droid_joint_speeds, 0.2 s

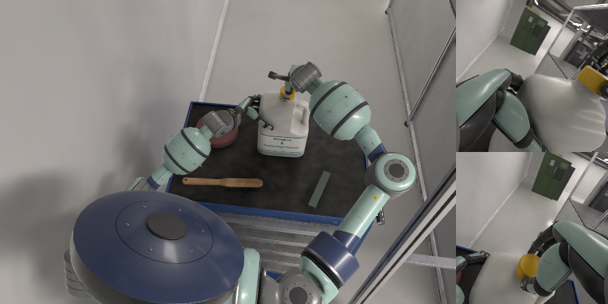R joints 108 39 -90 85 -107 70 -117, 688 -181 269, 13 20 -97, 98 -17 10, 39, tips 14 21 124, 21 76 125, 3 75 125, -12 68 122. L joints 56 4 -43 83 29 -52 85, 687 -129 163, 17 -87 -47, -98 -19 -1, 96, tips 15 15 121, 21 -111 121, 4 -110 123, -13 -108 121. Torso joints 454. Camera -211 -143 1122, 60 11 -80, 14 -99 -2

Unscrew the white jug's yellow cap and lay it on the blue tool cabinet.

[-0.22, 0.08, 0.28, -0.45, 1.01, -0.43, -2.02, 0.75, 0.000, -0.017, 0.012, 0.001, 0.011, 0.006, 0.000, 0.000, 0.000, 0.000, 0.000, 0.000, 0.00, 0.00, 0.00, 0.00, 0.00, 0.00, 0.00, 0.01, 0.000, 0.000, 0.000, 0.000, 0.000, 0.000, 0.000, 0.000, 0.000, 0.000, 0.000, 0.000, 0.001]
